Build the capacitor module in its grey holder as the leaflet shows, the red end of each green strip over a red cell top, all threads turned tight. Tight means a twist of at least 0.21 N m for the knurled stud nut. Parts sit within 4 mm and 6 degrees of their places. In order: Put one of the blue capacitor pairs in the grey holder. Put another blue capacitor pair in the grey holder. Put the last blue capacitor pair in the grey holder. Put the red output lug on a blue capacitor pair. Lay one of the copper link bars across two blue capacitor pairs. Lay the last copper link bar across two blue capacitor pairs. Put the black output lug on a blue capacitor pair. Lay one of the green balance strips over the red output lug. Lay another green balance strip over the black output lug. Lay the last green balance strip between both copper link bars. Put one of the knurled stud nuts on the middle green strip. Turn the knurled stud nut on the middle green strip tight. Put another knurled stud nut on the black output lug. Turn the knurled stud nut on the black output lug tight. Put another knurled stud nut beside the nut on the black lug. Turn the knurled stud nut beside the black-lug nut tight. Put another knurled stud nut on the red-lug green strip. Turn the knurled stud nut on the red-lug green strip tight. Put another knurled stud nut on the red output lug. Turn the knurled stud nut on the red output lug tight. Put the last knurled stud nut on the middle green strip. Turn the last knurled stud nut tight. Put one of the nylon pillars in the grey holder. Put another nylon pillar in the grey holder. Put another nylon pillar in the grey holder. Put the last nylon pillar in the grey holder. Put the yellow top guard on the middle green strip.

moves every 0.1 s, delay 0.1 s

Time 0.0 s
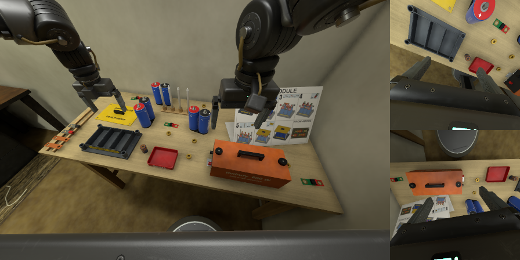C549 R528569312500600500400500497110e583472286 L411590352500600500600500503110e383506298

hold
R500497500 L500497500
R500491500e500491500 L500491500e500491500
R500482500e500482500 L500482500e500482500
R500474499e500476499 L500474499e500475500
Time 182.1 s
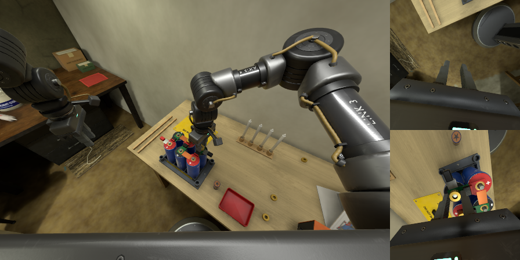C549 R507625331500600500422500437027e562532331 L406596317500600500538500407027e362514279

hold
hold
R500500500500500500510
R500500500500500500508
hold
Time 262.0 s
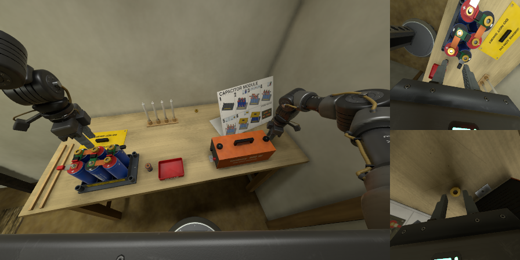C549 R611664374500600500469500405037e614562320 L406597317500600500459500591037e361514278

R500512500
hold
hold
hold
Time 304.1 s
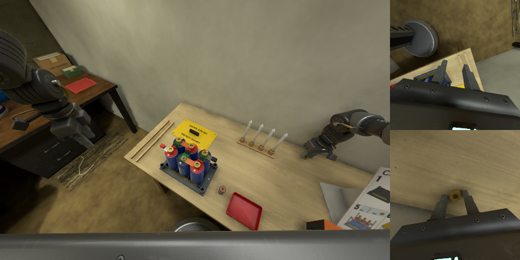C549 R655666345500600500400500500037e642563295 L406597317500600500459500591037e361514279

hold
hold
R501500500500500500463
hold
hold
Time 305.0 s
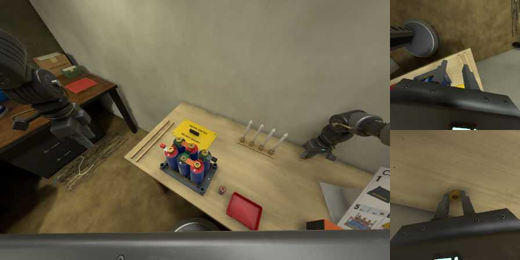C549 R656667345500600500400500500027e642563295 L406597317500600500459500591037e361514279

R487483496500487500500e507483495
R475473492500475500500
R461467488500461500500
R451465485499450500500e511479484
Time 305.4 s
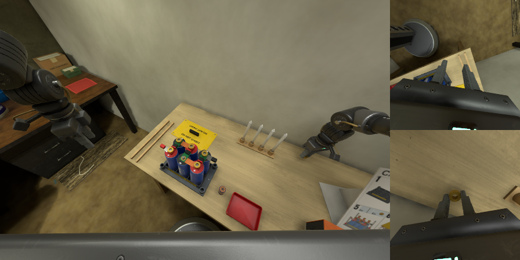C549 R646658342500600500405500468027e646555290 L406597317500600500459500591037e361515279

R448463485499446500500
R447464486499446501500
R447466487499446501500
R447469487499445501500
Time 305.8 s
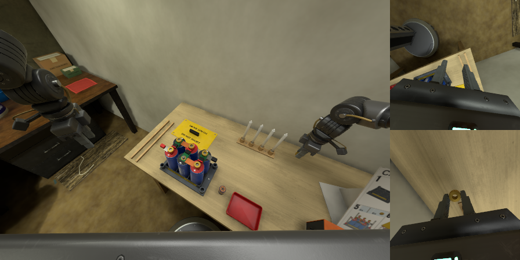C549 R626644336500600500452500412027e648548287 L406597317500600500459500591037e361514279

R447472488499446500500e493482511
R447476489500447500500e489482516
R447481490500446501500e484483521
R446485489499445501500e480483525
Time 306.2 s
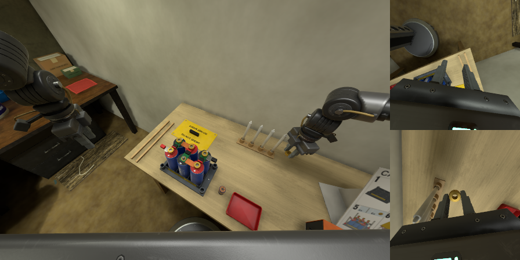C549 R605635331500600500525500403027e644541292 L406598317500600500459500591037e361515279

R446487490499446500500e476482529
R447487490499447500500e472484531
R447488491499446501500e470486531
R446487492499446501500e466486532
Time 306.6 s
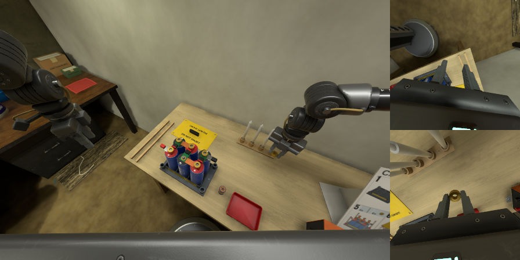C549 R584629326501600499585499447027e633534304 L406597317500600500459500591037e361514279

R447488493500447501500e463486531
R446488493500446500500e457486532
R447488494500446501500e454487529
R446488494500446501500e452486527
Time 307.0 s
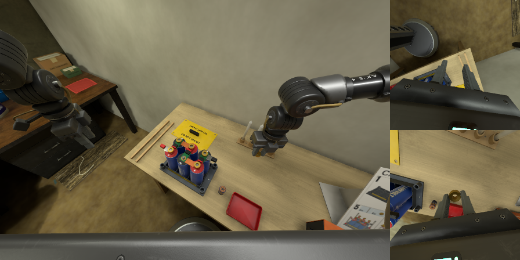C549 R562624323501600500598499520027e616529316 L406597317500600500459500591037e361514279

R447488495500446501500e451486523
R447489495500446500500
R447489495499447500500
R446489496499447501500
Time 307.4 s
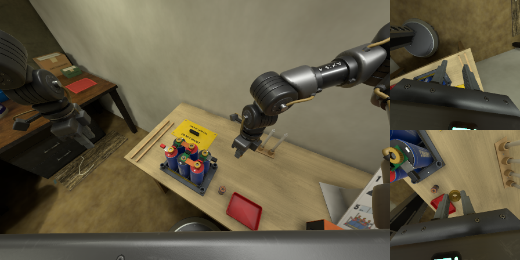C549 R541620321501600500558500581027e595524325 L406597317500600500459500591037e361514279

R446490497500446501500e447489511
R447492498500446501500
R447493498500446501500
R446496499500446500500
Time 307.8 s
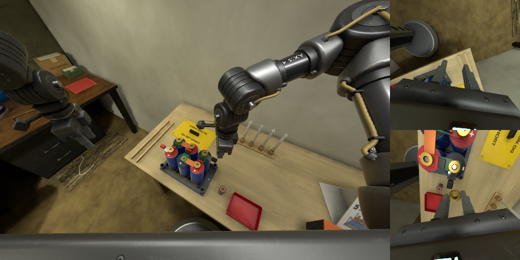C549 R519617319500600499487501599027e574521328 L406598317500600500459500591037e361515279

R446498500500446501500e445495499
R446502500500446501500
R447507501500447501500e449506497
R454511500500453500500e455512498
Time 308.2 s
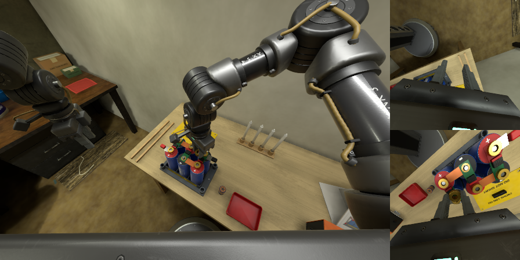C549 R498617319500600499423501564027e552520327 L406598317500600500459500591037e362515279

R465513501500464500500e464512497
R479511501500478501500e480507498
R491507500500490501500
hold
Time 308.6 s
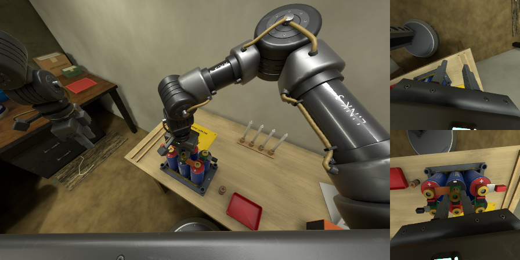C549 R487622319500600499406501533027e542524326 L406598317500600500459500591037e362515279

hold
R501500500
hold
hold
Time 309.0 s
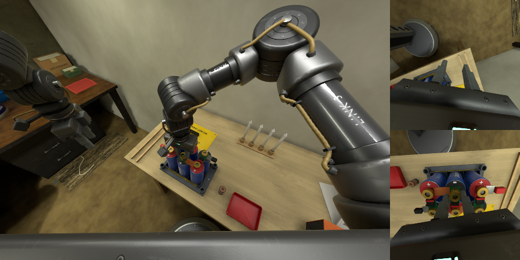C549 R487622319500600499406500533027e541524326 L406598317500600500459500591037e361515279

hold
R501501500
R501502500
R501503500
R500503500
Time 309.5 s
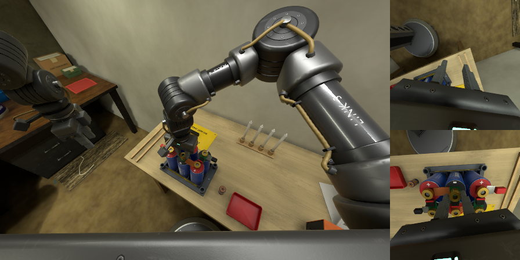C549 R488622319500600499406500533027e541524326 L406597317500600500459500591037e361515279

R500503500
R500503500
R500503499
R500503499
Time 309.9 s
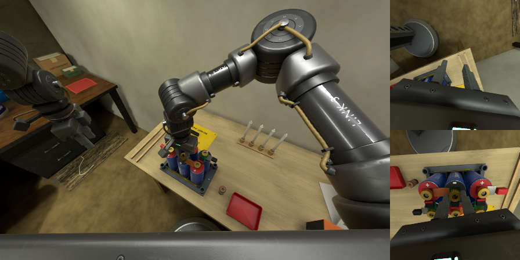C549 R488624319500600499406500533027e541525326 L406598317500600500459500591037e361515279

R501503500
R501502500
R500500500 B500500500
hold
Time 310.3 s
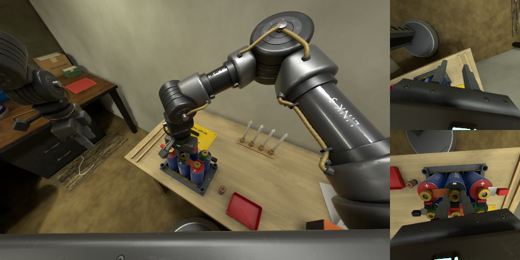C549 R487625319500600499406500533027e541526326 L406598317500600500459500591037e361515279

hold
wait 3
R501500499501524500500
R501500499501549500500
R501500499501562500500
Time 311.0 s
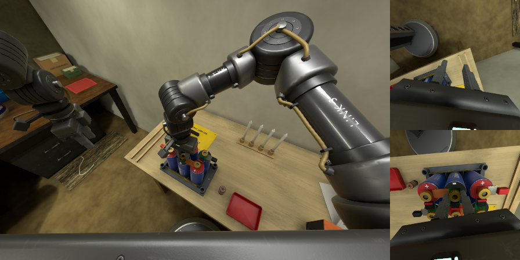C549 R488625319500600500414500552027e542528327 L406598317500600500459500591037e361515279

R501500499500563501500
R501500499500563501500
R501500499500563501500e500501500
R501500499500563500500
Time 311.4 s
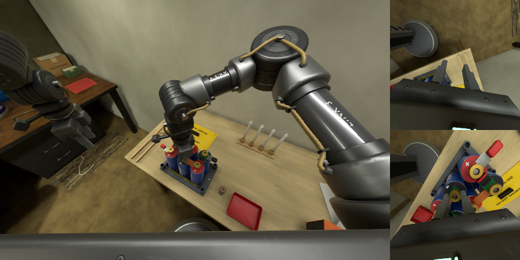C549 R488625319500600500485500599027e543531328 L406598317500600500459500591037e361515279

R501500499500563500500e499502500
R501500499500563500500e499498499
R501500499500564500500
R501500499500563500500e500504501
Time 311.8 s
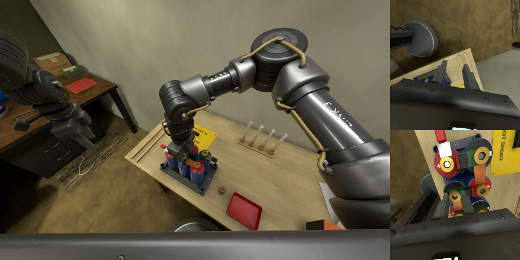C549 R488625319500600501566500575027e543531328 L406597317500600500459500591037e361515278

R501500500499563500500e501498500
R501500500499562500500
R501500500500563500500e500501500
R501500500500563500500e501498500
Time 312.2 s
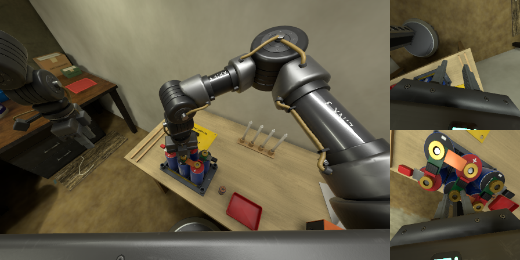C549 R488625319500600500600500498027e543532329 L406597317500600500459500591037e362515279

R501500500500563500500
R501500500500563500500e498498499
R501500500500564500500e499497499
R501500500500563500500
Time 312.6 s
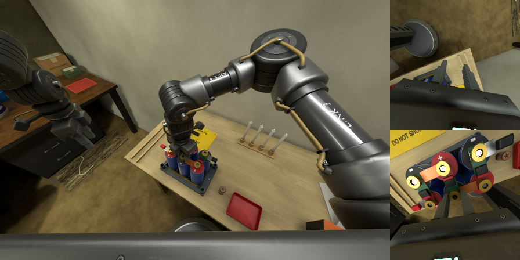C549 R487625319500600500563500422027e543531328 L406598317500600500459500591037e362515279

R501500500500564500500e500500500
R502500499500563500500e500499500
R502500499500563500500
R501500499500562500500e501504501
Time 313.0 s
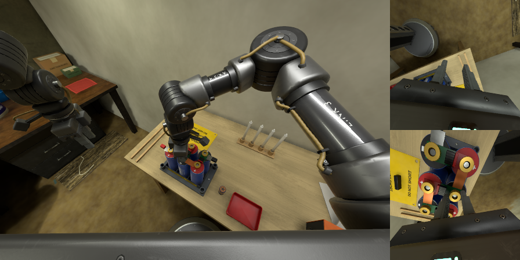C549 R488625319500600501479500402027e543532328 L406598317500600500459500591037e362515279

R501500499500558500500e501498500
R501500499500539500500
hold
hold
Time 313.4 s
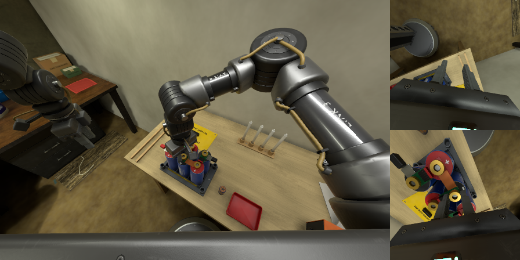C549 R487625319500600501423500436027e543532328 L406598317500600500459500591037e362515279

hold
R501500499500500500510
R501500499500500500508
hold
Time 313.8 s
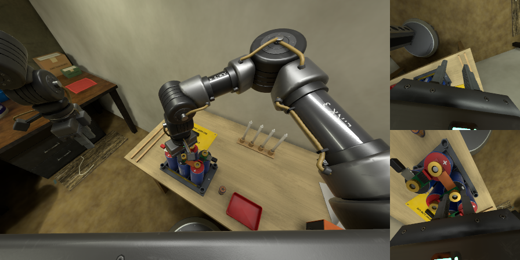C549 R488625319500600501423500436034e543532328 L406598317500600500459500591037e362515279

hold
R500499500499486500500
R500498500500463500500e498489497
R500498500500444500500
